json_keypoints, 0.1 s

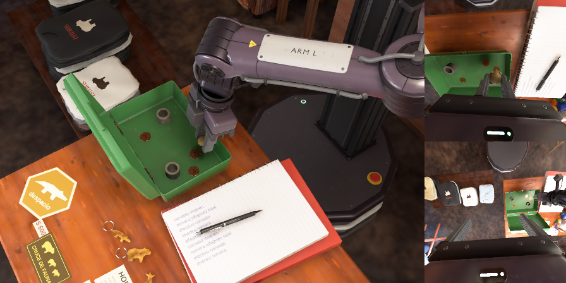R 476 -189 446, 0 0 -100, 0 100 0, 110. L 510 93 102, 18 -2 -98, 14 99 0, 25. Camera 797 576 966, -29 -46 -84, -84 54 0
{"right": {"points": [476.2, -188.8, 566.1, 475.9, -253.7, 446.0, 476.0, -123.7, 446.1]}, "left": {"points": [488.4, 96.3, 219.7, 512.8, 115.5, 101.6, 506.6, 71.1, 101.6]}}

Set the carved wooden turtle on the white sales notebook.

{"right": {"points": [475.9, -188.2, 566.2, 475.8, -253.3, 446.2, 475.9, -123.3, 446.2]}, "left": {"points": [465.2, 141.8, 214.0, 490.4, 156.7, 95.9, 481.8, 117.6, 95.9]}}
